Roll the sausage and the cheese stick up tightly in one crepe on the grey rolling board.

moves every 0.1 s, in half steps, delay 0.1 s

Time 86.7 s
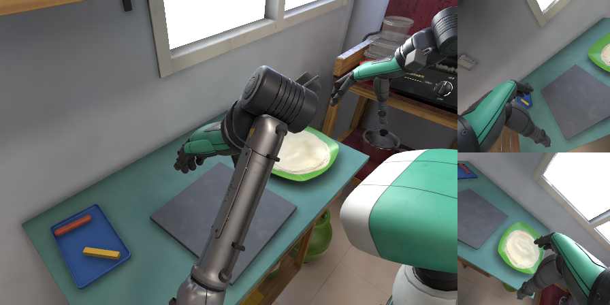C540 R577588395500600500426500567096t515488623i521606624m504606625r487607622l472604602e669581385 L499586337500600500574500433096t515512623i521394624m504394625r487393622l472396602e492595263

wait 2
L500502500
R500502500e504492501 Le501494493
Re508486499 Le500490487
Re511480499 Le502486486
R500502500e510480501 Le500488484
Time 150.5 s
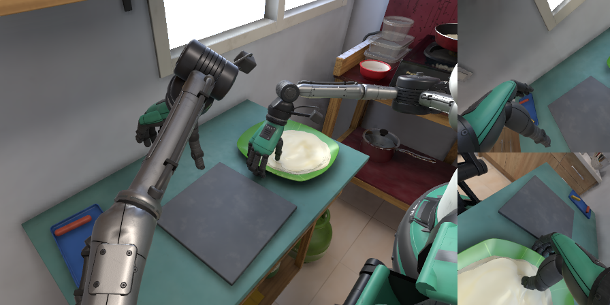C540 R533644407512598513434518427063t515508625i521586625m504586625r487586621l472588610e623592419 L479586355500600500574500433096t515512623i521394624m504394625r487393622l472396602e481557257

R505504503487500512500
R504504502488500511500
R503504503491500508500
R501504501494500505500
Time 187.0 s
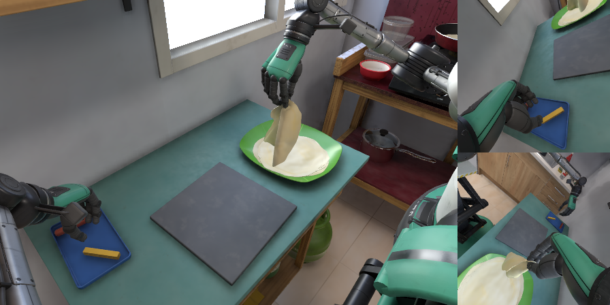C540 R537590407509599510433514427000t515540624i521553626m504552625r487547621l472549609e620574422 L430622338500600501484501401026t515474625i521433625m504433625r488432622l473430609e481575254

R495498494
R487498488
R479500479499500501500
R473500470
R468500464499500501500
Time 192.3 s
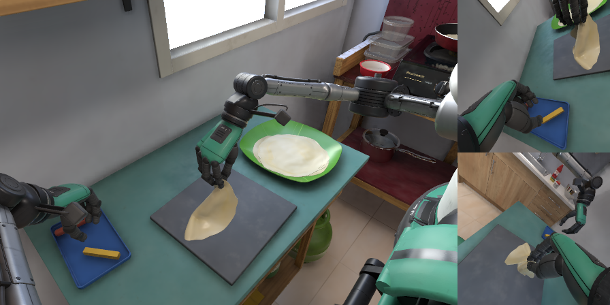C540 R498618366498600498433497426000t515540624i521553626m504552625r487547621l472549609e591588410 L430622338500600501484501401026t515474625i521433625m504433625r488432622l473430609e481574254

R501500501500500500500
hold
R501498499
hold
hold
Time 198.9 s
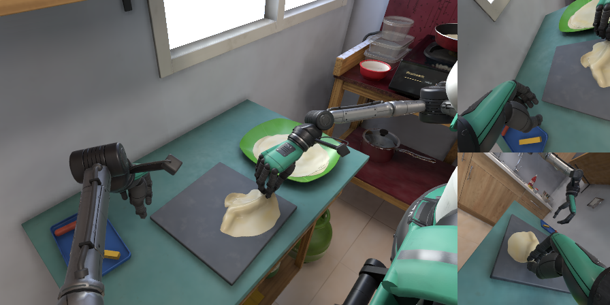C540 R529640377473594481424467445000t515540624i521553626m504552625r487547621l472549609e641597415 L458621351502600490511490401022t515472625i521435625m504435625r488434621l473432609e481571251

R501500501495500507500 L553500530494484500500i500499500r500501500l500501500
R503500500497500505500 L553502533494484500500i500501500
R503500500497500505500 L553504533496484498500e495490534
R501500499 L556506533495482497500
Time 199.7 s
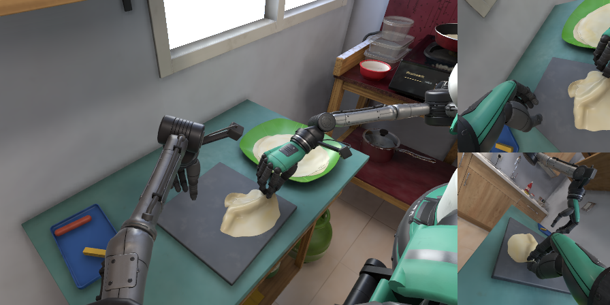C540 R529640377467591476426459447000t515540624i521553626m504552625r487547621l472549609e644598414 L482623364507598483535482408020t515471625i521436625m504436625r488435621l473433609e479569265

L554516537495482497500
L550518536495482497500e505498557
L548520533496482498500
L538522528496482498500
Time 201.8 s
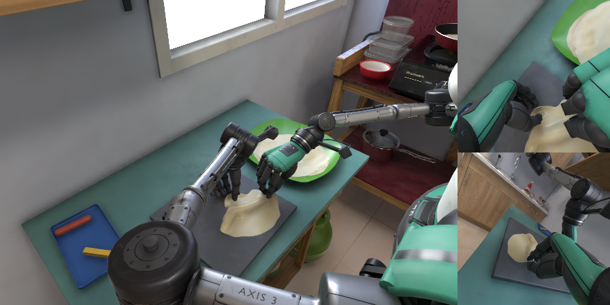C540 R529640377467591476426459446000t515540624i521553626m504552625r487547621l472549609e644598414 L503643379515597479556475421018t516470624i521436625m504437625r488437621l473434609e483577289

L500502497501500501500t499497500i500504500m500505500r500505500l500505500
L500502497504500502500t500497500i500504500m500505500r500505500l500505500
L503502497504500502500t500496500i500504500m500505500l500506500
Lt500497500i500504500m500505500r500505500l500506500e499494499
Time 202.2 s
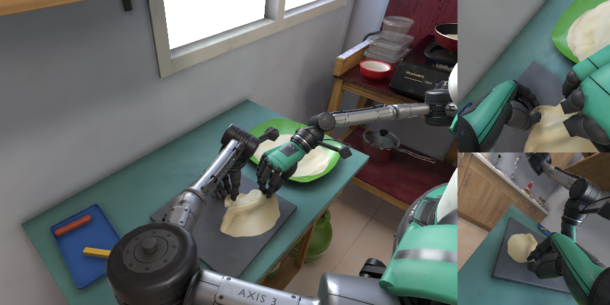C540 R529640377467591476426459446000t515540624i521553626m504552625r487547621l472549609e644598414 L503643378514597481556476421009t515465624i521440625m504441625r488443622l473441610e483577288

Lt500497500i500504500m500505500r500505500
Lt500496500i500504500m500505500r500505500l500506500
Li500504500m500505500r500505500l500505500
Lt500496500i500504500m500505500r500504500
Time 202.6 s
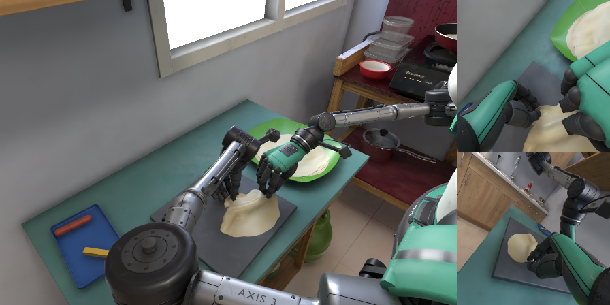C540 R529640377467591476426459446000t515540624i521553626m504552625r487547621l472549609e644598414 L504643378514597482556477421000t515461624i521445625m504447625r488449622l473448610e483576288

Lt500494500i500505500m500505500
Li500506499m500504499
Lt500495499i500504499
Lt501489497i499506498m500505498
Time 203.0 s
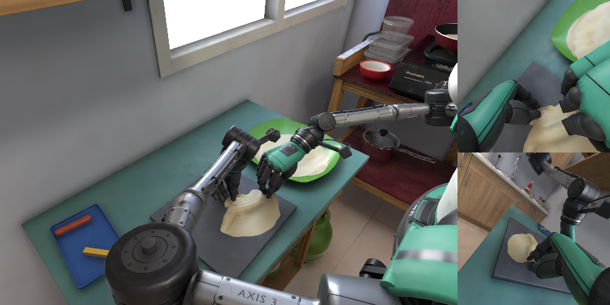C540 R529640377467591476426459446000t515540624i521553626m504552625r487547621l472549609e644598414 L504643378514597482556477421000t515462626i522447626m504450627r488453622l473451610e483576288

Lt501487495i499507497m501506497
Lt501487496
hold
hold
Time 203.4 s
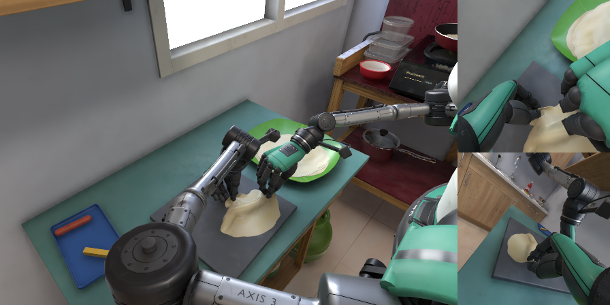C540 R529640377467591476426459446000t515540624i521553626m504552625r487547621l472549609e644598414 L504643378514597482556477421000t515461626i521448626m504451627r488453622l473451610e483576288

Li499507498
L500496500
L497494500
L496490501
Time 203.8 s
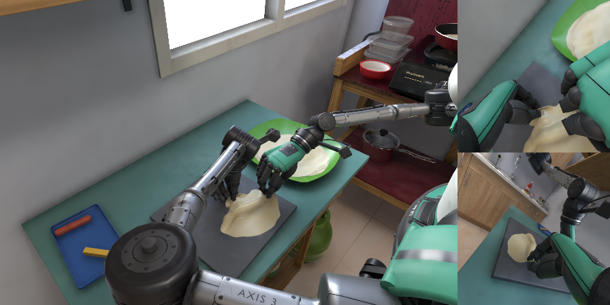C540 R529640377467591476426459446000t515540624i521553626m504552625r487547621l472549609e644598414 L504643378514597482556477421000t515461626i521447626m504451627r488453622l473451610e483576288

L494488502
L493488504
L491488505501500501500
L491488505501502501500
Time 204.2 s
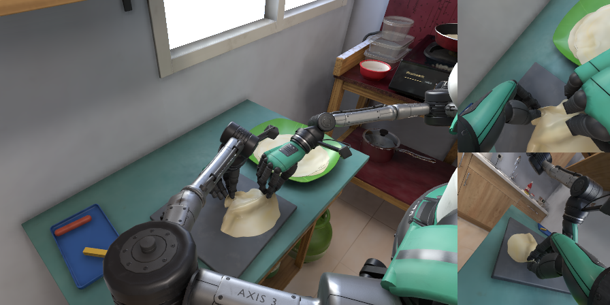C540 R529640377467591476426459446000t515540624i521553626m504552625r487547621l472549609e644598414 L503641379514597481556477421000t516462626i521448626m504451626r488453622l473451610e482575288

L490488504501504501500
L488488505501504501500
L488488505501504501500
L488490505
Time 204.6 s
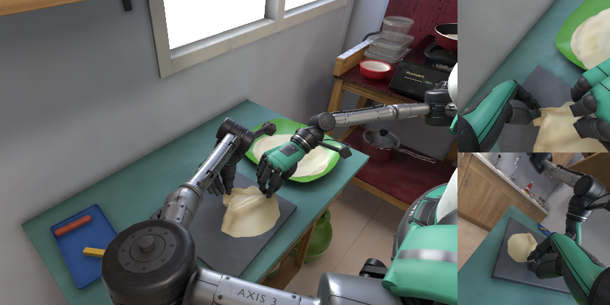C540 R529640377467591476426459446000t515540624i521553626m504552625r487547621l472549609e644598414 L500639380512598482555479419000t516462626i521448626m504451626r488453622l473451610e482574288

L488492505500502500500m500504498
L490496504500504500500
L494498502
L497498500
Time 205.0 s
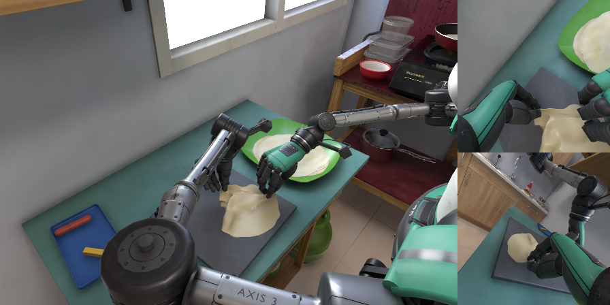C540 R529640377467591476426459446000t515540624i521553626m504552625r487547621l472549609e644598414 L498637381512598482553479418000t516461626i521448626m504451626r488453622l473451610e482574288

hold
hold
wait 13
R500494497500498500500 L499496496503502500500
R498488494501496499500 L498490491503504500500
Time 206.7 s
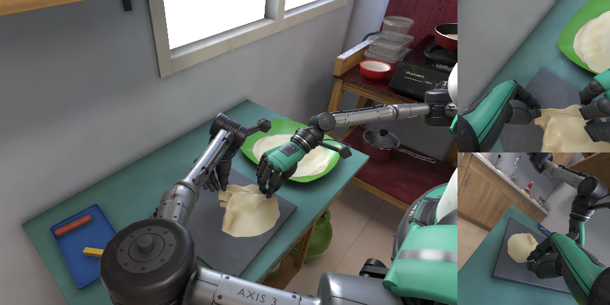C540 R529640377467591476426459446000t515540624i521553626m504552625r487547621l472549609e644598414 L497637381511598482553479418000t516461626i521448626m504452626r488453622l473451610e482574288

R496480490503492497500 L495484486501506501500
R497474487503490497500 L497480481503510503500
R497470484503488497500 L496476477504512502500
R495470483503486497500 L494472476504512502500
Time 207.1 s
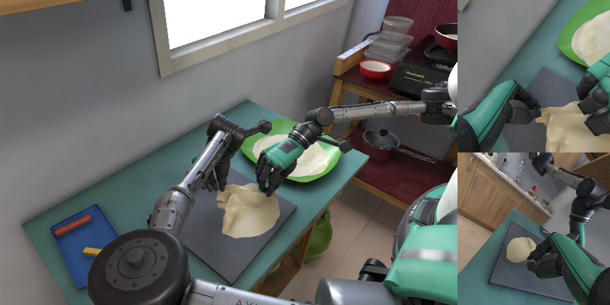C540 R528635375470592476429461441000t515540624i521553626m504552625r487547621l472549609e641598415 L496633378509598484548482414000t516461626i521448626m504452626r488453622l473451610e481573283

R493468480503486497500 L494472476504512502500
R493466480502486496500 L494472476504512502500
R491468478502486496500 L494472476504512502500e496484466
R491468478503488497500 L493472477504510502500
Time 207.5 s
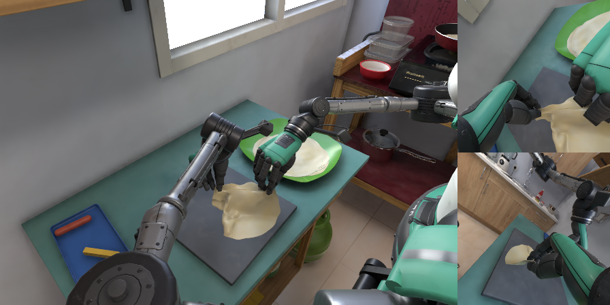C540 R527629371475593475435464433000t515540624i521553626m504552625r487547621l472549609e636597416 L495627373506599487540485410000t516461626i521448626m504452626r488453622l473451610e480571276

R493470477503490497500 L493472477503510500500
R493470477503492497500 L493474474500510500500
R493472477503492497500 L492472475501510501500
R493472477501492499500e473488505 L493472474503510500500
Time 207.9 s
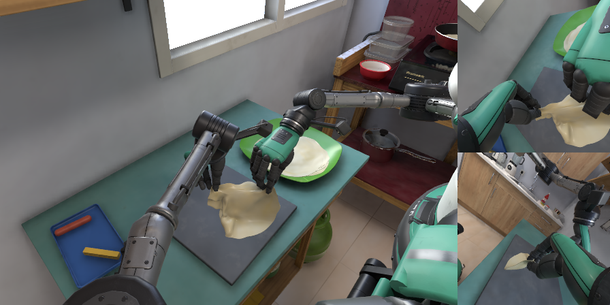C540 R525622366478594475439467428000t515540624i521553626m504552625r487547621l472549609e629596417 L493622367504599488533487407000t516461626i521448626m504452626r488453622l473451610e479568268

R494474476501492499500 L492472475503510500500
R492472475501492499500 L493472477501510501500
R492472475503492497500 L494472478501510501500
R492472475503492497500 L496472477501510499500
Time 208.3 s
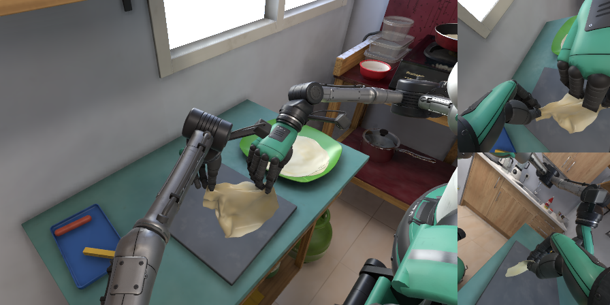C540 R524617361481595475443469424000t515540624i521553626m504552625r487547621l472549609e623594418 L491616362503599490526490404000t516461626i521448626m504452626r488453622l473451610e479567261

R492472475501492499500 L493472477501510499500
R490472474501492499500 L490474477501510501500
R490472474503492497500 L490474477501510501500
R489472478504494499500 L490474477503508500500
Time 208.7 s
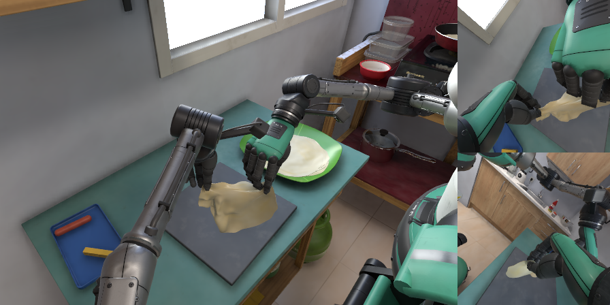C540 R522611356484596476447471420000t515540624i521553626m504551625r487547621l472549609e616592418 L490611358502600491520491402000t516461626i521448626m504452626r488453622l473451610e480566255

R489472478501494499500 L491472478501506499500
R489472478500494500500 L491470478501504499500
R487472479501496499500 L489470478501504501500e507488475
R487472479503496500500 L489472478501504501500
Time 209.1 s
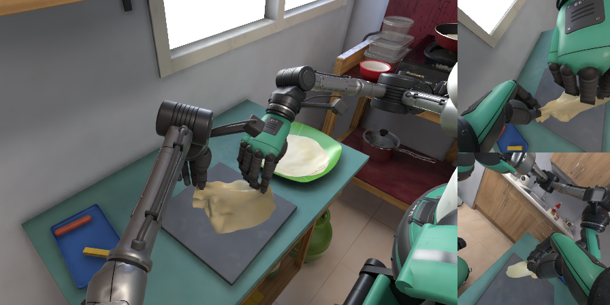C540 R519605351486596477451473417000t515540624i521553626m504551625r487547621l472549609e608590417 L487604353501600493515493401000t516461626i521448626m504452626r488453622l473451610e481565250

R489470478503494500500 L489472478501504499500
R489472478501494499500 L490472480501504499500
R488472481501496499500 L488472481503504500500
R491476484501496499500 L490476482
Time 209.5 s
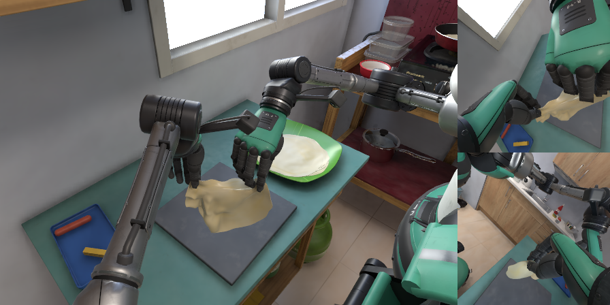C540 R517599347488597478454475415000t515540624i521553626m504551625r487547621l472549609e601587415 L485599349501600494512494401000t516461626i521448626m504452626r488453622l473451610e483564245

R494480487 L492482485500502500500
R495486491500498500500 L496488493500502500500
R498492494 L499494496
hold
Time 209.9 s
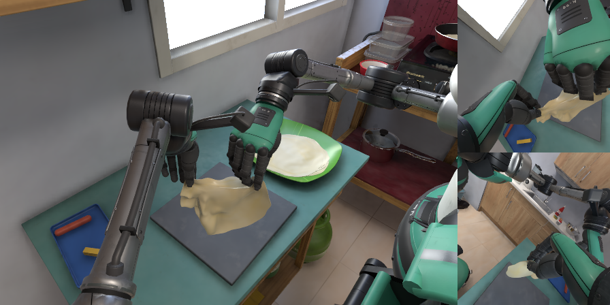C540 R515595344489597478456476414000t515540624i521553626m504551625r487547621l472549609e597584414 L483595346501600495510495401000t516461626i521448626m504452626r488453622l473451610e484563242

hold
hold
hold
hold
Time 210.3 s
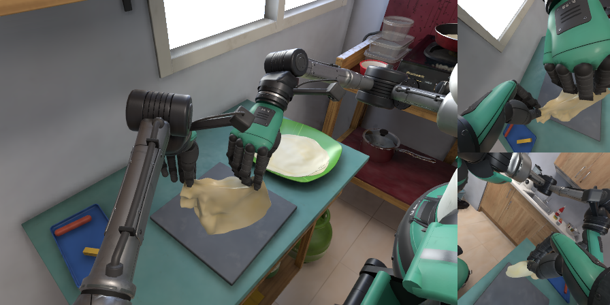C540 R515595344489597478456476414000t515540624i521553626m504551625r487547621l472549609e597584414 L483595346501600495510495401000t516461626i521448626m504452626r488453622l473451610e484563242

hold
hold
hold
hold
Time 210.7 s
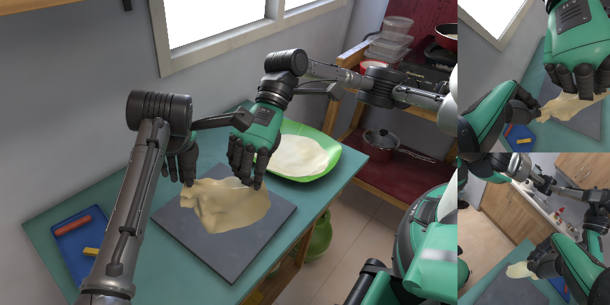C540 R515595344489597478455476414000t515540624i521553626m504551625r487547621l472549609e597584414 L483595346501600495510495401000t516461626i521448626m504452626r488453622l473451610e484563242

hold
hold
hold
hold
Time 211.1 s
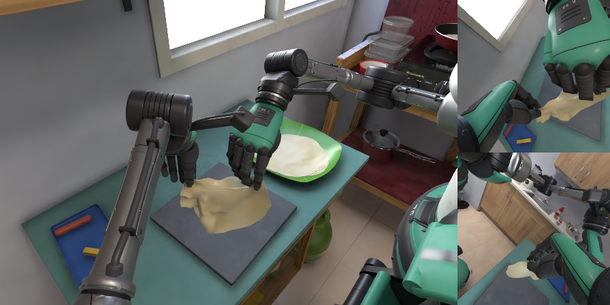C540 R515595344489597478455476414000t515540624i521553626m504551625r487547621l472549609e597584414 L483595346501600495510495401000t516461626i521448626m504452626r488453622l473451610e484563242

hold
hold
hold
hold
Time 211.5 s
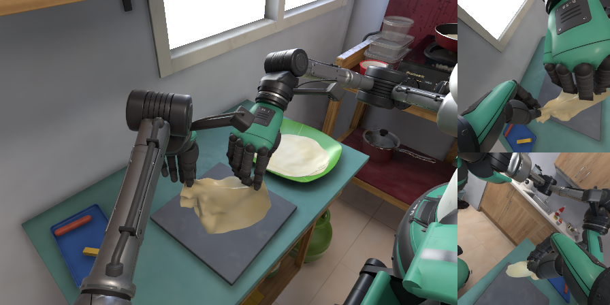C540 R515595344489597478455476414000t515540624i521553626m504551625r487547621l472549609e597584414 L483595346501600495510495401000t516461626i521448626m504452626r488453622l473451610e484563242

hold
hold
hold
hold
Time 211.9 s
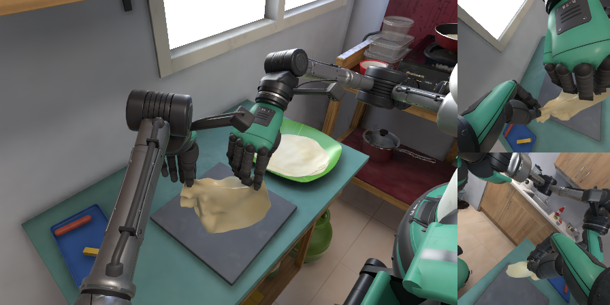C540 R515595344489597478455476414000t515540624i521553626m504551625r487547621l472549609e597584414 L483595346501600495510495401000t516461626i521448626m504452626r488453622l473451610e484563242

hold
R501500501497498503500
R501500501494494502500
R501500501491492505500
R501500501487490506500
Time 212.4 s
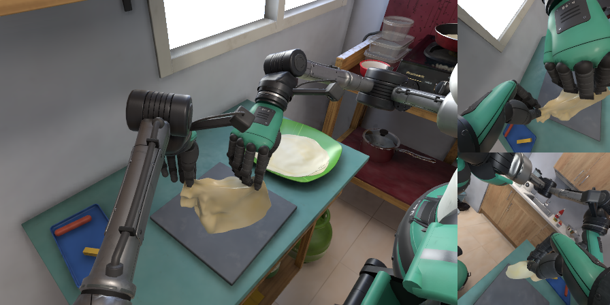C540 R515595344488596475458473413000t515540624i521553626m504551625r487547621l472549609e597585414 L483595346501600495510495401000t516461626i521448626m504452626r488453622l473451610e484563242

R503500503484488506500
R503500503483486507500
R503502503484486509500e507524496
R503502503484486509500
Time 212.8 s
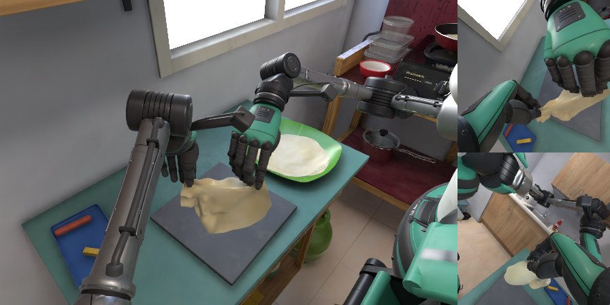C540 R515595344485592463468460414000t515540624i521553626m504551625r487547621l472549609e598591413 L483595346501600495510495401000t516461626i521448626m504452626r488453622l473451610e484563242

R503500503483486507500
R503500500483486507500
R503500500483486507500
R501502501483486507500
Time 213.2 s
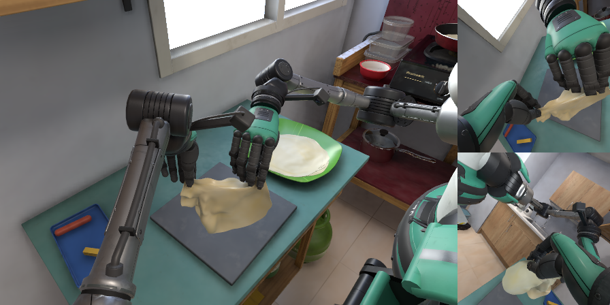C540 R516595344484586452479449417000t515540624i521553626m504551625r487547621l472549609e599596411 L483595346501600495510495401000t516461626i521448626m504452626r488453622l473451610e484563242

R501502501483486507500
R501502501487488506500
R501500501488492505500
R501500501493494504500
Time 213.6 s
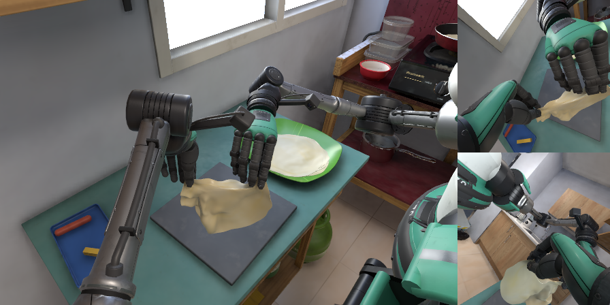C540 R516595344485578439491438422000t515540624i521553626m504551625r487547621l472549609e598601408 L483595346501600495510495401000t516461626i521448626m504452626r488453622l473451610e484563242

hold
hold
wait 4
R501504499501502499500 L500506500
R500510497503504497500 L499514501
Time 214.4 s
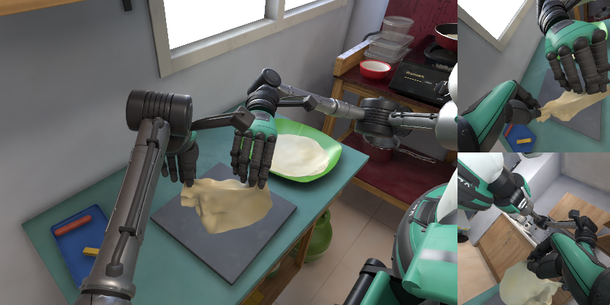C540 R516595344485577437493436424000t515540624i521553626m504551625r487547621l472549609e598603407 L483595346501600495510495401000t516461626i521448626m504452626r488453622l473451610e484563242

R501516499507506496500 L499524501
R500522500509508495500 L499530501
R501526501510508494500 L500534503
R500530503513510494500e512490511 L500534506
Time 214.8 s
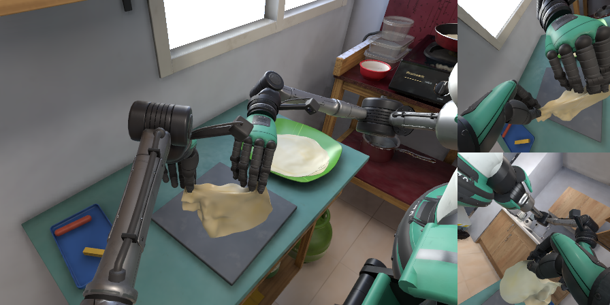C540 R516599344485580441488440421000t515540624i521553626m504551625r487547621l472549609e599603408 L483600346501600495510495401000t516461626i521448626m504452626r488453622l473451610e484565242

R498530504513510494500 L499534508
R498528507512510492500 L499532508
R500528506512510492500 L499532511
R499526508513512494500 L500530516499500501500
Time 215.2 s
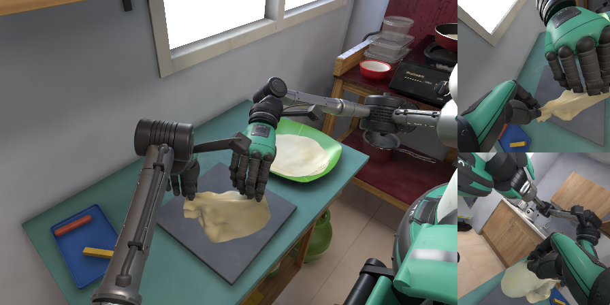C540 R516606345486585450479448417000t515540624i521553626m504551625r487547621l472549609e602601410 L483607348501600495510495401000t516461626i521448626m504452626r488453622l473451610e483567243

R501528513512514495500 L502528520497498500500e493498522
R502528517510514496500 L501526526497498500500
R501528523509514498500 L502524530497498500500
R503528527509514498500 L504528531497498500500
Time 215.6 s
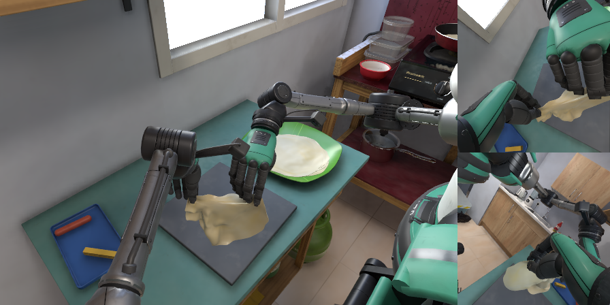C540 R516612348485590459469456416000t515540624i521553626m504551625r487547621l472549609e605600411 L483613352501600493511493401000t516461626i521448626m504452626r488453622l473451610e482567247

R502524530509514498500 L502524533497498500500
R504524531507514496500 L504522531
R504526531506510498500 L504522529497498500500
R504526531504508499500 L504522529
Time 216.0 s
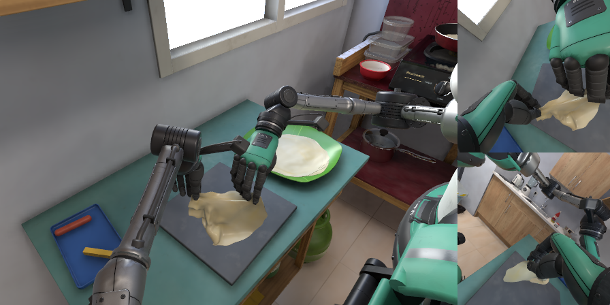C540 R516618355483593466459462417000t515540624i521553626m504551625r487547621l472549609e610600413 L484619359502600491512491401000t516461626i521448626m504452626r488453622l473451610e480569255

R505528536501508499500 L502522530497498500500
R503526537501508499500 L501522531496498501500
R502524536501508499500e518498508 L502520530
R504520531503506500500 L503516527499498501500e498500531
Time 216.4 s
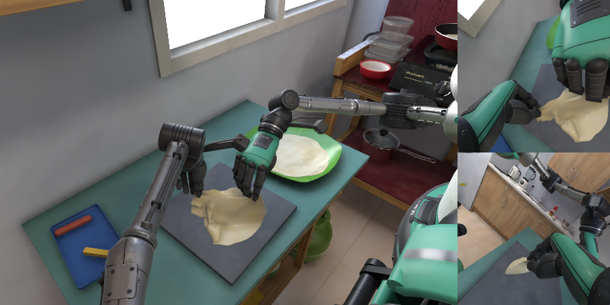C540 R517624362482593469453464419000t515540624i521553626m504551625r487547621l472549609e615601414 L484624365502599488513488402000t516461626i521448626m504452626r488453622l473451610e479570263

R503516524503504500500 L502512520
R502508514501504499500 L502504517500498500500
R501506507
hold
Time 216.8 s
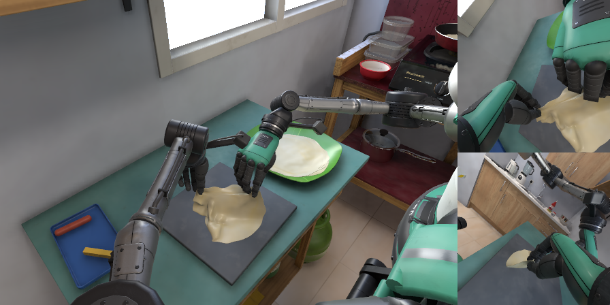C540 R518627368481594471450465421000t515540624i521553626m504552625r487547621l472549609e618600415 L485627370502599487515486402000t516461626i521448626m504452626r488453622l473451610e479571269

L500500500
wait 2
L500500500
R501502504 L500504503
R501508510500502500500 L499508508497498500500
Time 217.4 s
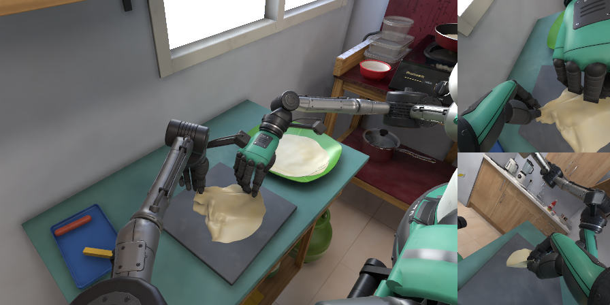C540 R518628368481594471450466421000t515540624i521553626m504551625r487547621l472549609e618600415 L485627370502599487515487402000t516461626i521448626m504452626r488453622l473451610e479571269

R500514516500504500500 L500514516496496498500
R502516520499506501500 L502518520496496498500
R503520524499506501500 L501520523494496500500
R503522524499506501500 L503520524496496501500
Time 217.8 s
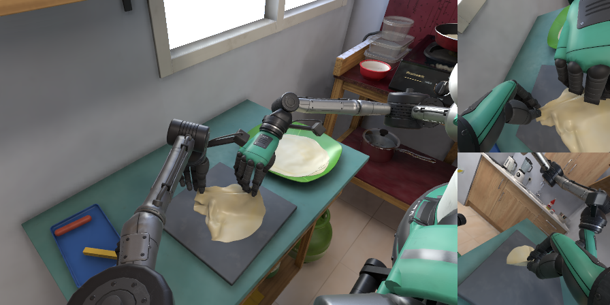C540 R518630371480594471448465422000t515540624i521553626m504552625r487547621l472549609e619601414 L485630373503599484517484403000t516461626i521448626m504452626r488453622l473451610e480572273

R503522524500506500500 L503520527497494500500
R503522527500506500500 L501520528496494498500
R503522527499508501500 L501520528493494498500
R503522527499508501500 L501522528493494498500
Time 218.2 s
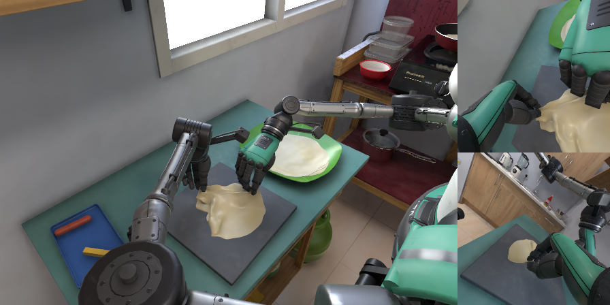C540 R518635376479594472445465424000t515540624i521553626m504552625r487547621l472549609e622603414 L485634378504598482520481404000t516461626i521448626m504452626r488453622l473451610e481573281

R503522527499508501500 L501522528493492498500
R503520527499508501500 L501520528492492499500
R504518526500508500500 L503518527492492499500
R506516522500506500500 L504516523493494498500
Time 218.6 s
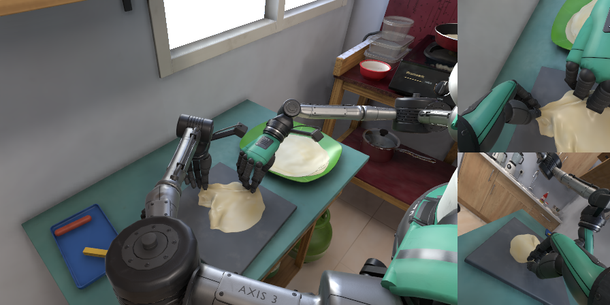C540 R519640383476593472441463429000t515540624i521553626m504552625r487547621l472549609e625604413 L486639385507597475525474407000t516461626i521448626m504452626r488453622l473451610e483575291

R503512516500504500500 L502512517494494500500
R502508511500504500500 L499510511497496500500
R500504506
L501500501500500500500
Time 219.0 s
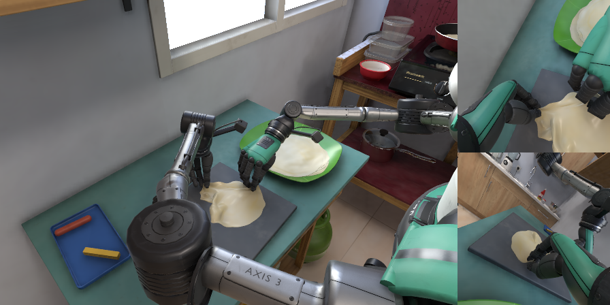C540 R519643386475593472438463431000t515540624i521553626m504552625r487547621l472549609e627605413 L486642389509595471529470409000t516461626i521448626m504452626r488453622l473451610e486577297

hold
hold
hold
Lt499492497i500504498m500500499r499497500l499497500
Lt499500498i500498499m500494499r500493500l499492500
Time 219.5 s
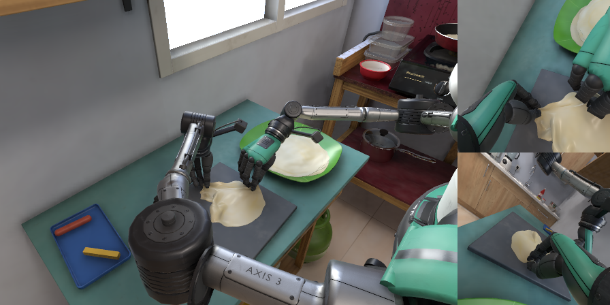C540 R519643387475593473438463431000t515540624i521553626m504552625r487547621l472549609e627605413 L486642389509595471529469409000t516461626i521448626m504452626r488453622l473451610e486577297

Lt499505499i500493500m500490499r500488501l500490500
Li499493500m500490500r500490500l500493500
Lt499505500m500494500l500494500
Li500499499
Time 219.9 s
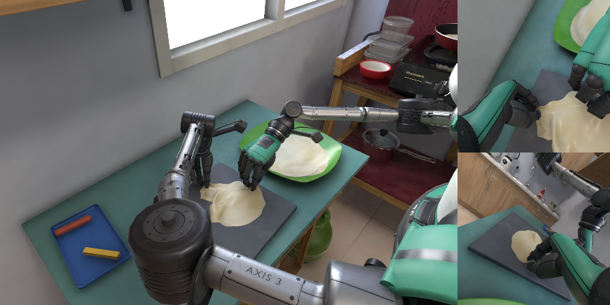C540 R519643387475593473438463431000t515540624i521553626m504552625r487547621l472549609e627605413 L486642389509595471529470409007t515464624i521442626m504442625r488442622l472442610e486577297

Lt500501500
Lt500502500i500498500m500498500r500498500l500497500
Lt500505500i500495500m500495500r500495500l500495500
Li500495500
